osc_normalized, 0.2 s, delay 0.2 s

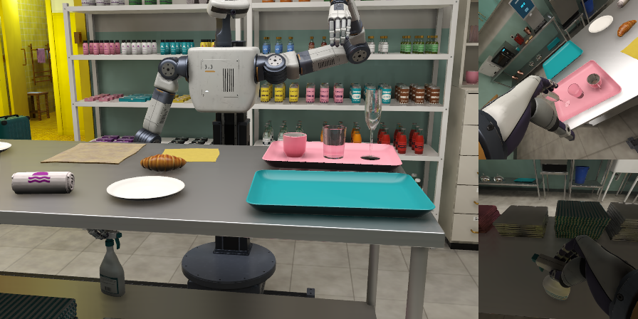R 483 -380 568, 13 55 -82, 97 -23 0, 18, tips 15 29 124, 19 62 126, 3 61 125, -13 61 122, -28 57 109. L 341 453 1275, 0 0 -100, -100 0 0, 96, tips 15 12 123, 21 -106 124, 4 -106 125, -13 -107 122, -28 -104 102. Base. Camera 2134 417 1288, -96 -16 -24, -17 99 -1

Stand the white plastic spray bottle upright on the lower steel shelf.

[0.002, -0.004, -0.028, 0.000, 0.000, 0.000, 0.94, -0.009, -0.006, 0.000, 0.000, 0.000, 0.000, 0.000, 0.000, 0.000, 0.000, 0.000, 0.000, 0.000, 0.000, 0.000, 0.000, 0.000, 0.000, 0.000, 0.000, 0.000, -1.00, 0.000, 0.000, 0.000, 0.000, 0.000, 0.000, 0.000, 0.000, 0.000, 0.000, 0.000, 0.000, 0.000, 0.000, 0.000, 0.000, 0.000, 0.000]
